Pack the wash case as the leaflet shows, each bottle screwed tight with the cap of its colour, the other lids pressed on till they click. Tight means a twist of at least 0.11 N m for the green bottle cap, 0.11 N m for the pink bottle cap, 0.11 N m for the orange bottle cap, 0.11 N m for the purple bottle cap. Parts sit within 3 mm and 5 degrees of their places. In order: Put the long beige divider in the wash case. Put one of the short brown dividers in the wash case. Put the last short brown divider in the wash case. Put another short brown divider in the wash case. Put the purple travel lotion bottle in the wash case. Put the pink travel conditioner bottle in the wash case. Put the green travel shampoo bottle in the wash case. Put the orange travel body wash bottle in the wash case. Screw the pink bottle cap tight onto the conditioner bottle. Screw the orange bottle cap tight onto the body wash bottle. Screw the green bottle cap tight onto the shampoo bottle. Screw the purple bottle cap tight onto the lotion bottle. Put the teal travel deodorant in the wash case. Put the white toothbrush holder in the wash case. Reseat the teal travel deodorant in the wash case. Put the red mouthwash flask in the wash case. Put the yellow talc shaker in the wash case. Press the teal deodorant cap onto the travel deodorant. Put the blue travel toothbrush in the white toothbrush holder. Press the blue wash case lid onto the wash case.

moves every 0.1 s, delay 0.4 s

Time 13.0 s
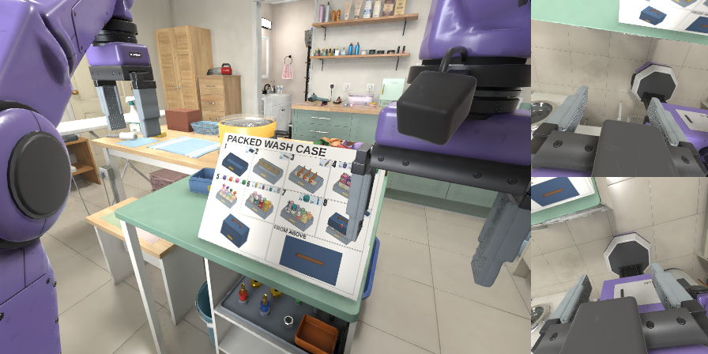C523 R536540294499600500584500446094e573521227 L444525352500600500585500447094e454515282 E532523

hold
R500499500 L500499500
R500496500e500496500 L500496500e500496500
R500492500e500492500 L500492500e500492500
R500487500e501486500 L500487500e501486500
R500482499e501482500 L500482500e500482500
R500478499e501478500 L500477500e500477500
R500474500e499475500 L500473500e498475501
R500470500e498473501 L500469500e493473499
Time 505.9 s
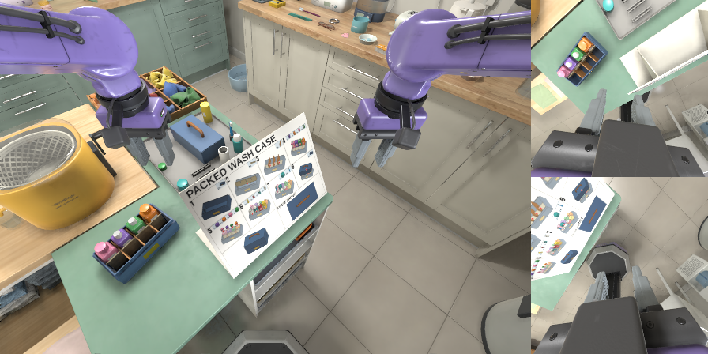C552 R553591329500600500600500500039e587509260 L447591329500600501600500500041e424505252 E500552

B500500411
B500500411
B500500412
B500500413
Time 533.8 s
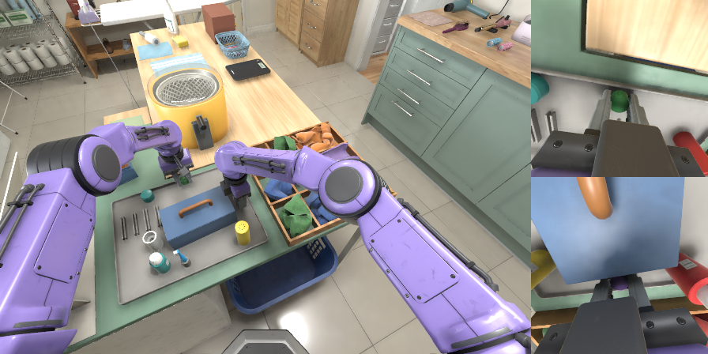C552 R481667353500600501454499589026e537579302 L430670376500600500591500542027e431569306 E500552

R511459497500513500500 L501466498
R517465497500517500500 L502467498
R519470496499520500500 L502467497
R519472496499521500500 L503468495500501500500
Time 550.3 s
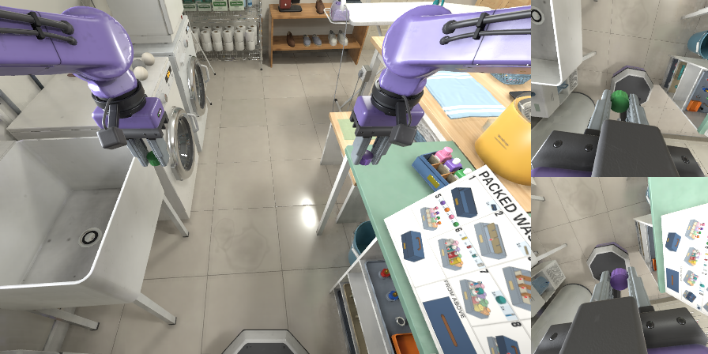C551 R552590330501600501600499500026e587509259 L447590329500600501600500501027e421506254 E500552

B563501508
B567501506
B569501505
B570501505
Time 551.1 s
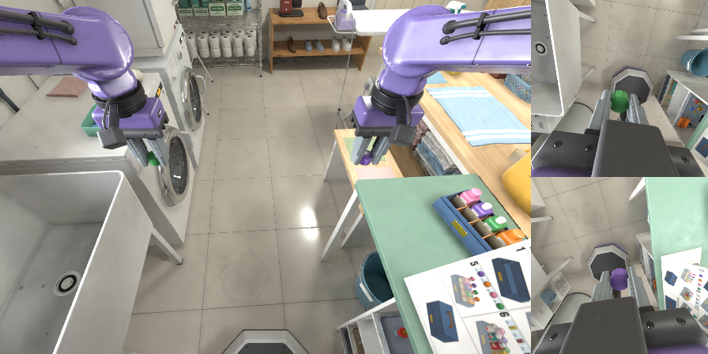C552 R552590329500600500600500500026e587509254 L447591329500600500600500501027e421506250 E500552

B550501499
B541501497
B532501498
B522501498
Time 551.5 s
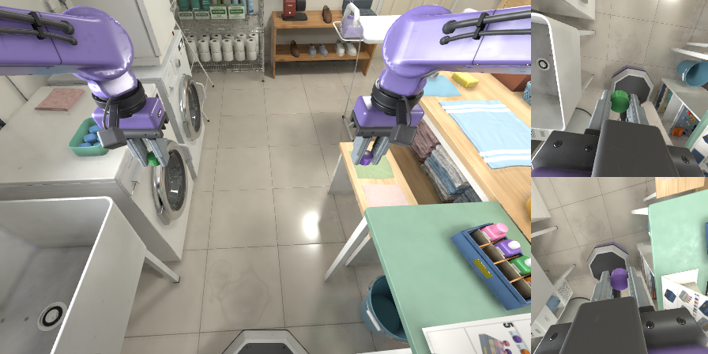C552 R552590329500600500600500500026e587509254 L447591329500600500600500501027e421506251 E500552

B512501498
hold
hold
hold
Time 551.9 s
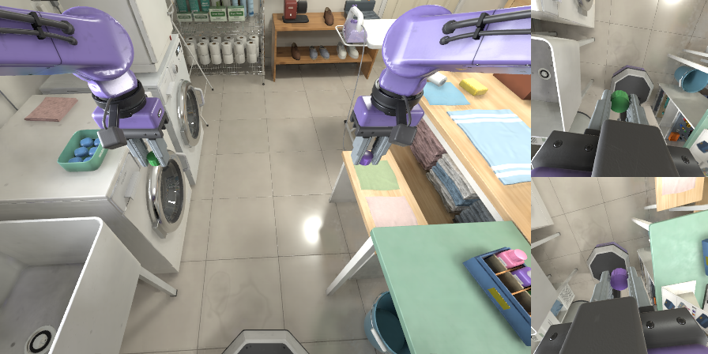C552 R552590329500600499600500500026e587509256 L447591328500600500600500501027e421506252 E500552

hold
hold
B501500500
B508500500
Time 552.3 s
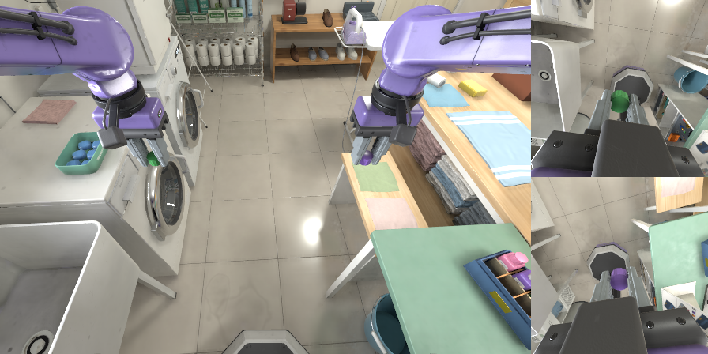C552 R552590330500600500600500500026e587509259 L447591329500600501600500501027e421506255 E500552

B522500500
B537500499
B549500497
B556500497
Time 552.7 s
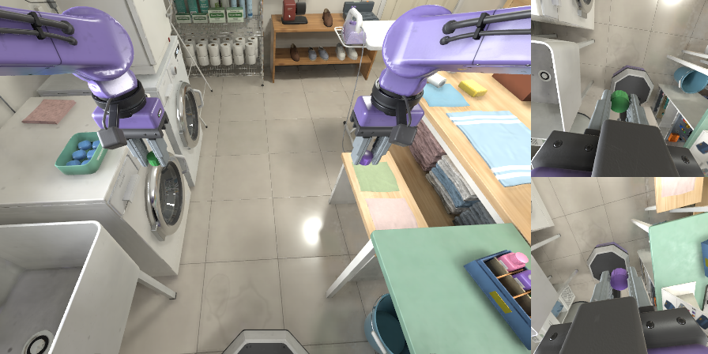C552 R552590329500600500600500500026e587509258 L447591329500600500600500501027e421506254 E500552

B558500498
B554499498
B546499499
B533500501
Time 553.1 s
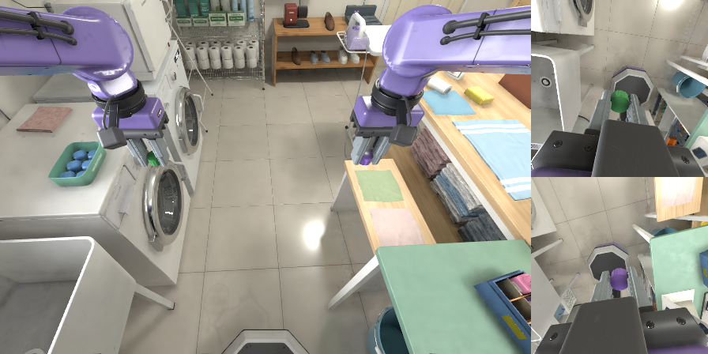C552 R552590330500600500600500500026e587509256 L447591329500600501600500501027e421506252 E500552

B518500502
B506500499
B501500494
B501500488
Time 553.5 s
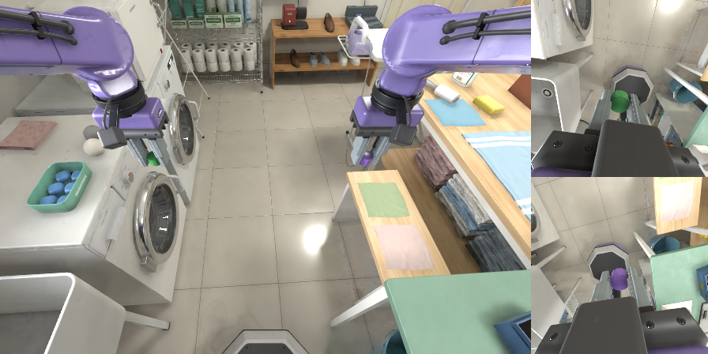C552 R552590329500600499600500500026e587509255 L447591328500600500600500501027e421506251 E500552

B502500480
L501501503 B504500473
B505499466
R501500500 L501500501 B506499459
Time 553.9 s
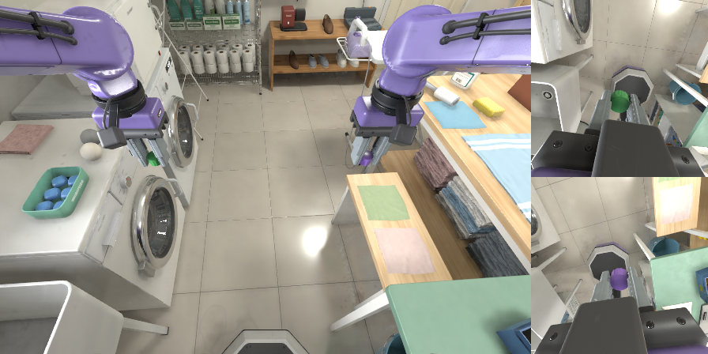C552 R552590330501600500600499500026e587509259 L447591329500600501600500501027e421506254 E500552

B507499453
R502499498 B508499448
L501500500 B508499442
B509499437
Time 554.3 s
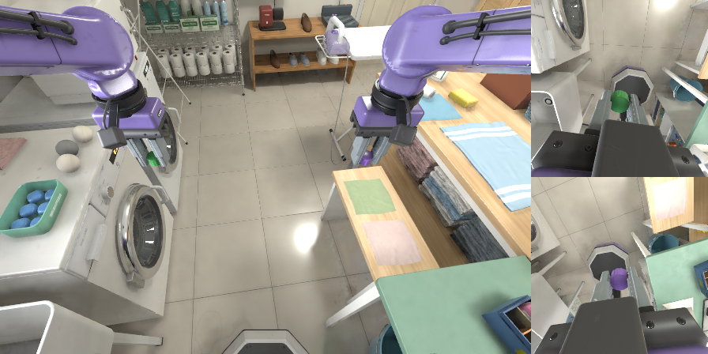C552 R552590329500600500600499500026e587509259 L447591329500600500600500501027e421506252 E500552

L501500501 B510499432
B511499429
R501500499 B511499425
B511499422
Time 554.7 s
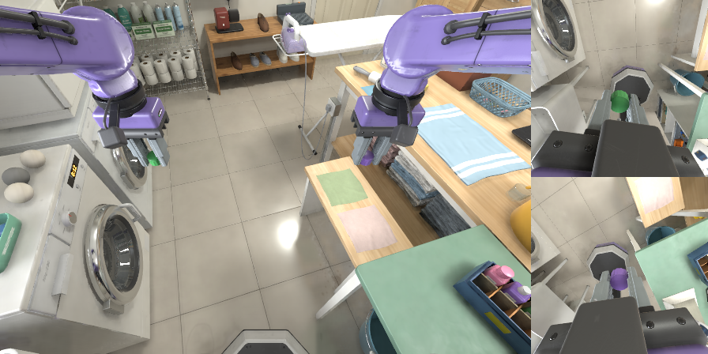C552 R552590329500600500600500500026e586509260 L447591329500600500600500501027e421506252 E500552

B512499418
B512499416
L501500500 B512499415
B513499414
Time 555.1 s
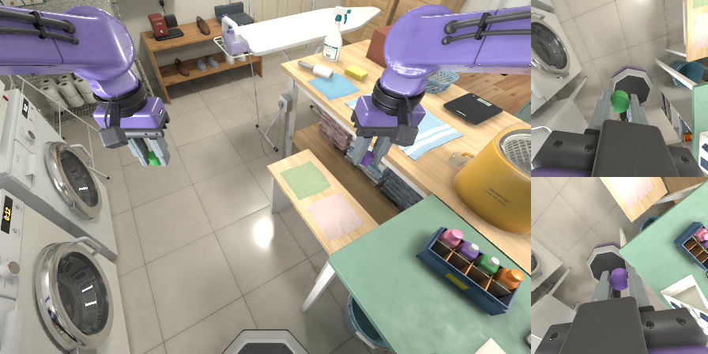C552 R552590329500600500600500500026e586509260 L447591329500600500600500501027e421506251 E500552

B513498414
B512498414
B512498415
B512498417
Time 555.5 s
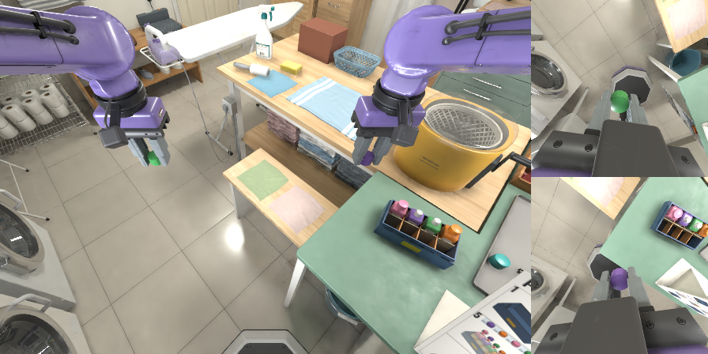C552 R552590329500600500600500500026e586509260 L447591329500600500600500501027e421506251 E500552

B512498419
B512499421
B511499423
B510499426
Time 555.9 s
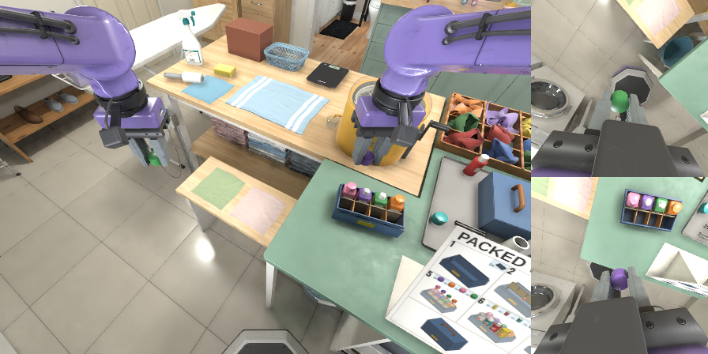C552 R552590329500600500600500500026e586509260 L447591329500600500600500501027e421506251 E500552

B510499430
B510499435
B509499440
L499500500 B507499445
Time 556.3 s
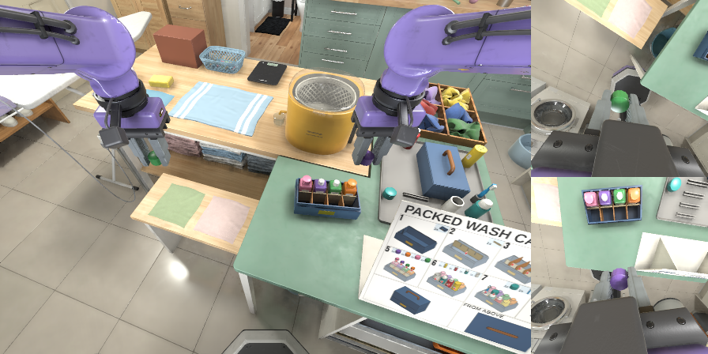C552 R552590329500600500600500500026e586509259 L447591329500600500600500501027e421506251 E500552

R499500500 B506499451
B506499456
B506499463
L499500500 B504499469
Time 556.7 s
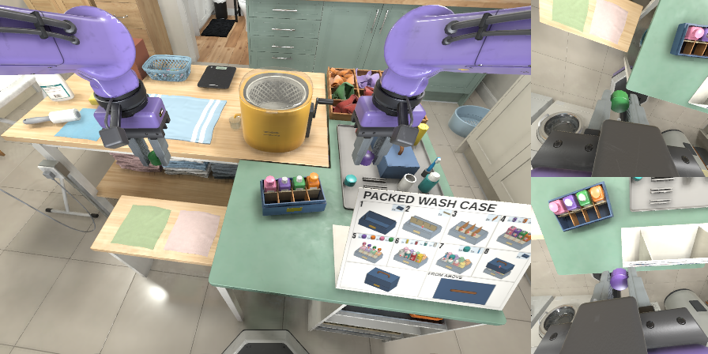C552 R552590329500600500600500500026e586509259 L447591329500600500600500501027e421506252 E500552

B503499476
L498500499 B502499482
R498499499 B501499490
hold
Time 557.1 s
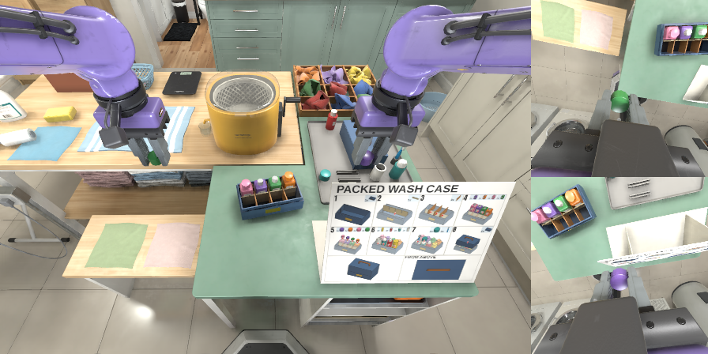C552 R552590329500600500600500500026e587509259 L447591329500600500600500501027e421506253 E500552

L499500499
hold
hold
hold
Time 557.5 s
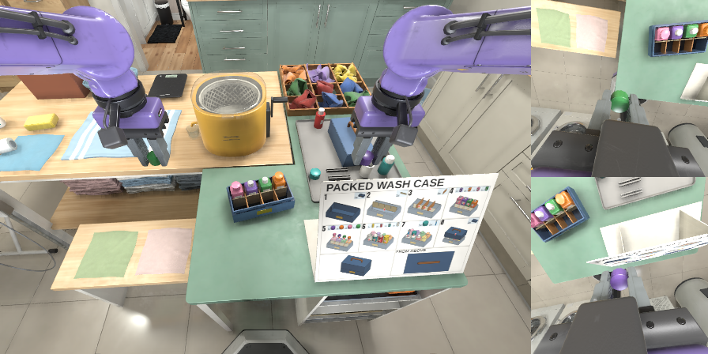C552 R552590329500600500600500500026e587509258 L447591329500600500600500501027e421506254 E500552

L504502502500497500500 B500500500
L507505505500494500500
L513510509500490500500
L517513512500486500500
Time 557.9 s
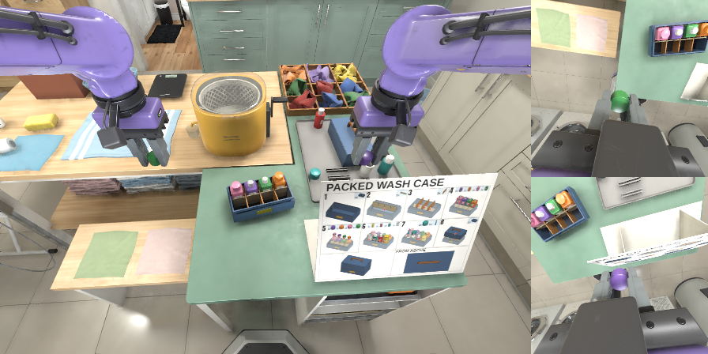C552 R552590329500600500600500500026e587509258 L447591329500600500600500501027e421506254 E500552

L522516515500483500500
L524517517501481500500
L524518518501480500500
L524518518501479500500
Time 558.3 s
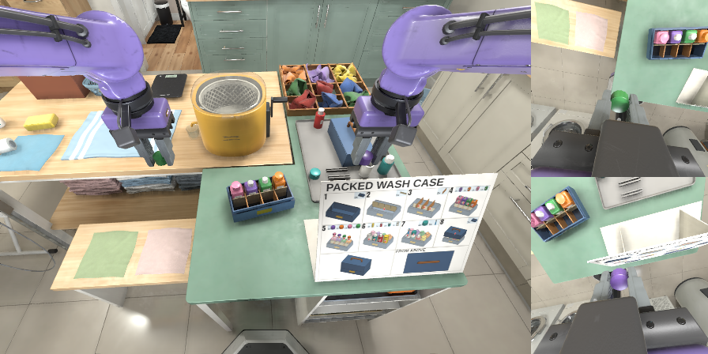C552 R552590329501600500600499500026e587509258 L449593331500600500600500508027e424506256 E500552

L524518518500479499500
L525518518500479499500
L525519518500479499500
L525519518501479500500
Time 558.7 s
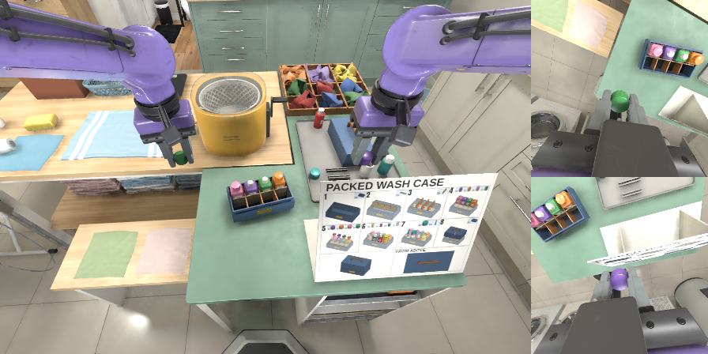C552 R552590329500600500600500500026e587509258 L457599336499600500595501531027e433507263 E500552

L525518518501479500500
L525518518501479500500
L526518518500479499500
L525518518500479499500
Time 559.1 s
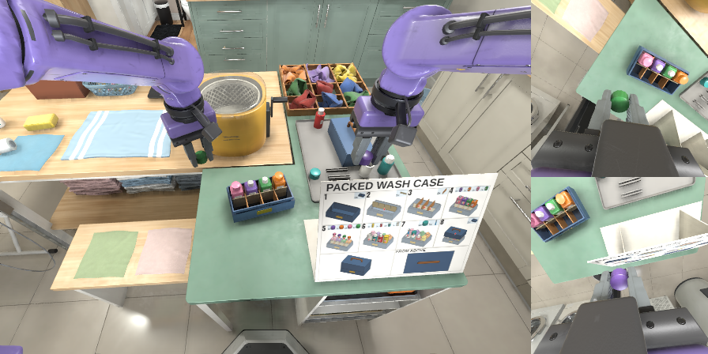C552 R552590329500600500600500500026e587509258 L466605343500600500584500554027e443511271 E500552

L525518518501479500500e516520519
L525518518501479500500e512520519
L525518517501480500500e508522520
L524518517500480500500e508523520
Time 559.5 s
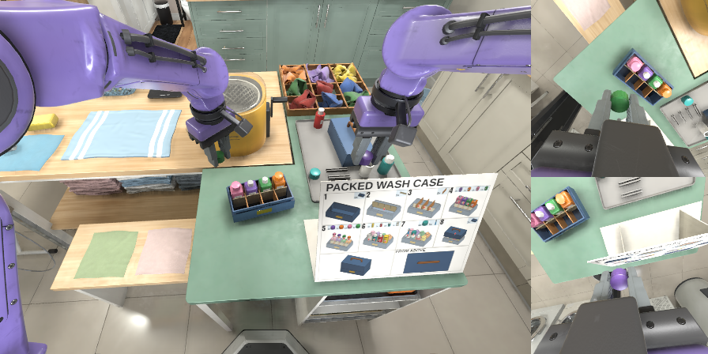C552 R552590329500600500600500500026e587509258 L475612349500600500568500573027e452516277 E500552

L524518517500479500500e508525520
L525519518501479500500e508527519
L524520517501479500500e508528518
L524522516501479499500e508529517
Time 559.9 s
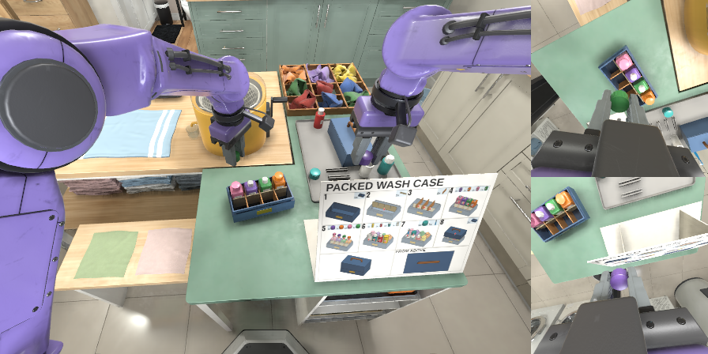C552 R552590329500600500600500500026e587509258 L483618355499600500548500588027e458523284 E500552

L521525512501479499500e505528516
L517530508501479499500e502528515
L514533506501480500500e502528514
L512534505500480500500
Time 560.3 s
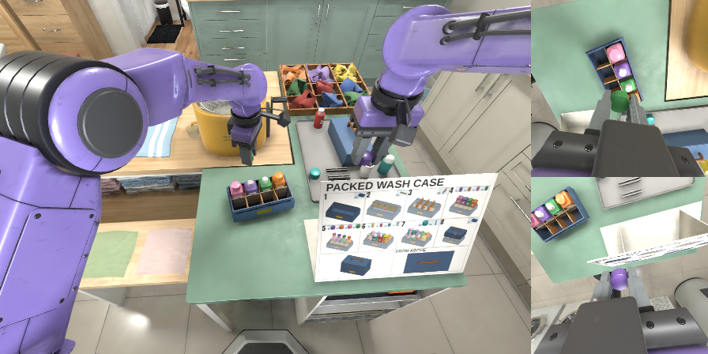C552 R552590329500600500600500500026e587509258 L492625361499600500524501597027e460533291 E500552

L512533504500481500500
L511530503501482500500
L509524502501485500500
L507517501501489500500
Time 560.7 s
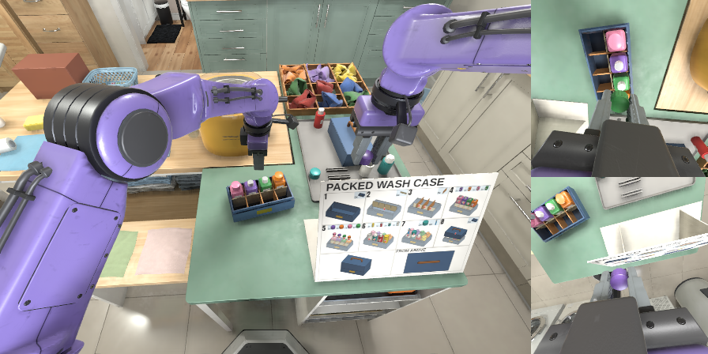C552 R552590329500600500600500500026e587509258 L498635364500600500500500600027e462543296 E500552

L504510501
hold
hold
hold
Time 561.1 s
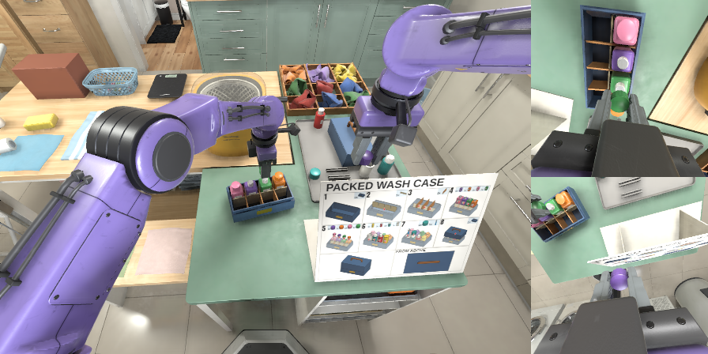C552 R552590329500600500600500500026e587509258 L501645365500600500479500598027e466551299 E500552

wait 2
L500500500
L500501500
L500502500
L500503500
L500503501
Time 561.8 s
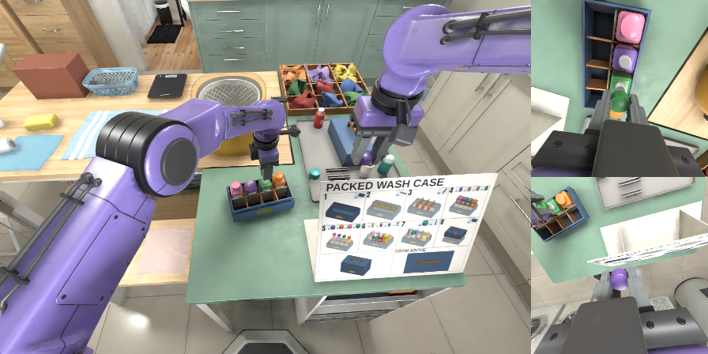C552 R552590329500600500600500500026e587509258 L502646365500600500476500597027e467554299 E500552

L499504501
hold
L499503500
L500503500
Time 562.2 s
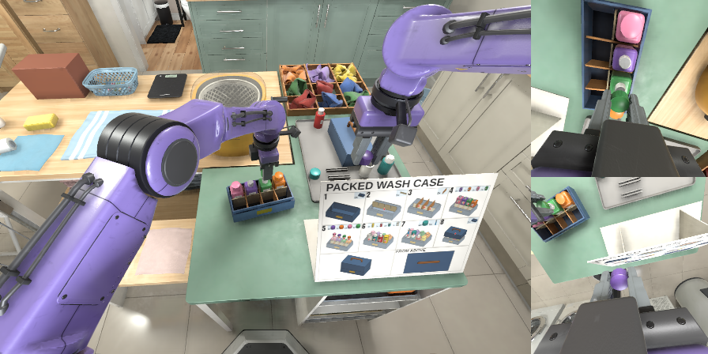C552 R552590329500600500600500500026e587509258 L502647365500600500476500597027e467554299 E500552

L500504500
L500504500
L500503500
L500503500
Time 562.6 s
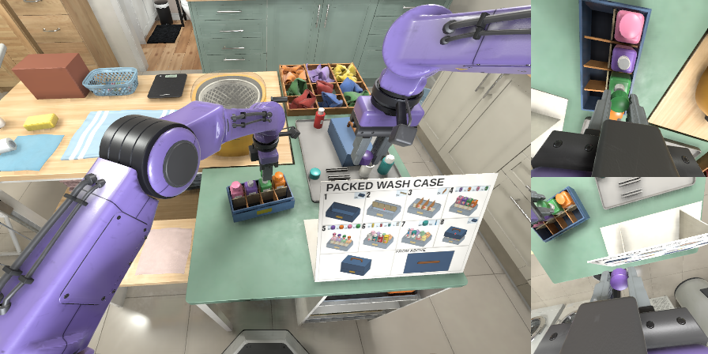C552 R552590329500600500600500500026e587509258 L502648366500600500476500597027e467555299 E500552

L500503500
L500503500
L500503500
L500503500
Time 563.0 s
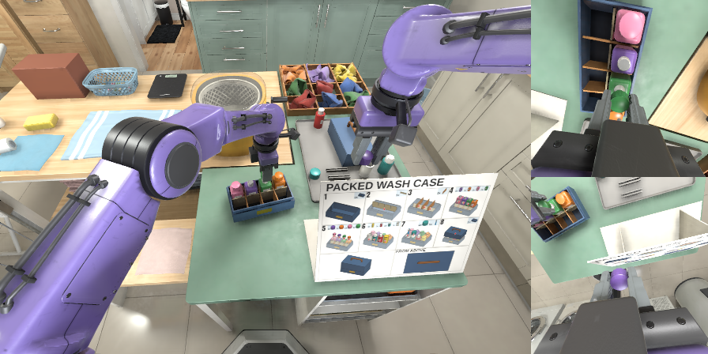C552 R552590329500600500600500500026e587509258 L502650366500600500476500597027e467556300 E500552

L500503500
L500503500
L499503500
L500504501
